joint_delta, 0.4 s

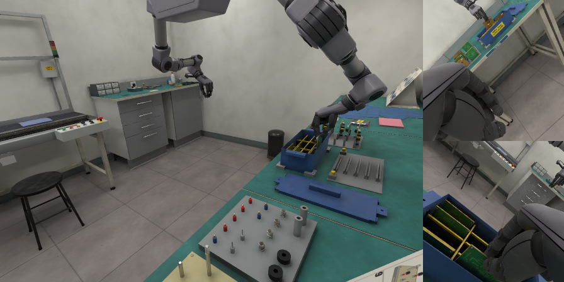R joints -17 46 76 94 -82 -120, 208 -461 123, 0 14 -99, -8 99 14, 0, tips 15 41 123, 21 51 126, 5 51 125, -12 43 56, -28 41 51. L joints 8 26 86 68 -96 -95, 408 324 196, 5 -9 -99, 10 99 -9, 8, tips 15 -35 124, 21 -58 125, 5 -58 125, -11 -40 66, -27 -38 59. Torso joints 707. Base. Camera -670 -659 427, 69 62 -36, 65 -76 -6

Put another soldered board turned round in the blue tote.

R517483474480493486500t506532483i498478489m500487493r500499500l500500500 L500500500500500500501t500500500i500500500m500500500r500500500l499500500 B500500500
